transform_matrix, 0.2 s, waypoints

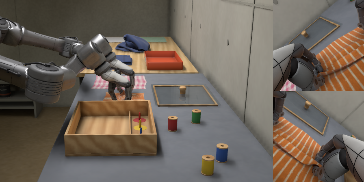R 655 -40 15, 1 0 -100, 100 -4 1, 0, tips 17 42 132, 24 61 133, 6 53 134, -11 55 131. L 669 131 15, 0 0 -100, -100 5 0, 3, tips 17 -40 132, 24 -65 133, 6 -53 134, -11 -58 132. Base. Camera 692 -1438 480, 2 96 -28, 100 -2 0
right matrix: 0.041 0.999 0.006 0.655 0.999 -0.041 -0.002 -0.040 -0.002 0.006 -1.000 0.015; gripper: 0.000; thumb: 0.017 0.042 0.132; index: 0.024 0.061 0.133; middle: 0.006 0.053 0.134; ring: -0.011 0.055 0.131
left matrix: -0.047 -0.999 0.004 0.669 -0.999 0.047 -0.001 0.131 0.001 -0.004 -1.000 0.015; gripper: 0.003; thumb: 0.017 -0.040 0.132; index: 0.024 -0.065 0.133; middle: 0.006 -0.053 0.134; ring: -0.011 -0.058 0.132
base: 0.000 0.000 0.000

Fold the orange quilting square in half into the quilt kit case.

right matrix: 0.042 0.999 0.007 0.655 0.999 -0.042 -0.002 -0.040 -0.002 0.007 -1.000 0.016; thumb: 0.018 0.053 0.128; index: 0.024 0.056 0.132; middle: 0.006 0.050 0.132
left matrix: -0.047 -0.999 0.007 0.669 -0.999 0.047 -0.001 0.132 0.000 -0.007 -1.000 0.016; gripper: 0.000; thumb: 0.018 -0.053 0.128; index: 0.023 -0.061 0.132; middle: 0.006 -0.049 0.132; ring: -0.011 -0.057 0.132
